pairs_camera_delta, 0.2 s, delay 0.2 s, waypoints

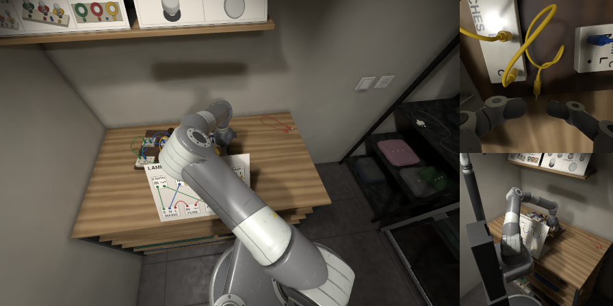R -22 -11 991, 7 58 81, 14 -81 57, 24, tips 0 -25 158, 30 124 157, 0 22 160, -30 122 160. Base. Head 16 55. Camera 876, 0 -57 -82

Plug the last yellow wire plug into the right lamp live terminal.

position x=+2 y=+18 z=+25 grip=-8 thumb thumb_x=+0 thumb_y=+5 thumb_z=-1 index index_x=+0 index_y=-4 index_z=+3 middle middle_x=+0 middle_y=-6 middle_z=-2 ring ring_x=+0 ring_y=-1 ring_z=+1 | base forward=+0 left=+0 turn_left=-0.1 | head pan=-0.1 tilt=+0.0
